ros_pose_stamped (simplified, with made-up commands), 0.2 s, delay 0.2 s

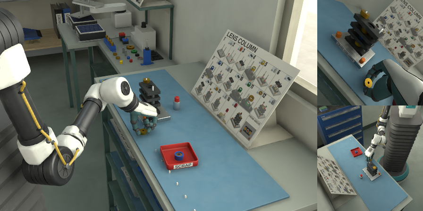R 424 -346 895, 0 0 -100, 82 -57 0, 20, tips 15 28 125, 24 64 125, 6 63 126, -9 40 64, -21 39 57. Base. Camera -526 -709 1593, 82 27 -51, 31 -95 1
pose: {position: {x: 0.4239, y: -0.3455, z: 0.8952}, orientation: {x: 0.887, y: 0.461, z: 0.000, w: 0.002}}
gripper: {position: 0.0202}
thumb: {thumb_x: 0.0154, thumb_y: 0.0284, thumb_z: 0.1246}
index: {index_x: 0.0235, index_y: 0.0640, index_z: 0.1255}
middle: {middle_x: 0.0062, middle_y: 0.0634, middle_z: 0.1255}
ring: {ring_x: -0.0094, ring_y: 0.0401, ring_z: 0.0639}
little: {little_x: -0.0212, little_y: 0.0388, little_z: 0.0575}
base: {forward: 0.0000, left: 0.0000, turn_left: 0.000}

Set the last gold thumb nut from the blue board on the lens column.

pose: {position: {x: 0.4245, y: -0.3463, z: 0.9136}, orientation: {x: 0.869, y: 0.496, z: 0.000, w: 0.002}}
gripper: {position: 0.0056}
thumb: {thumb_x: 0.0161, thumb_y: 0.0357, thumb_z: 0.1227}
index: {index_x: 0.0235, index_y: 0.0600, index_z: 0.1245}
middle: {middle_x: 0.0062, middle_y: 0.0598, middle_z: 0.1244}
ring: {ring_x: -0.0104, ring_y: 0.0400, ring_z: 0.0593}
little: {little_x: -0.0202, little_y: 0.0398, little_z: 0.0545}
base: {forward: 0.0000, left: -0.0001, turn_left: 0.000}
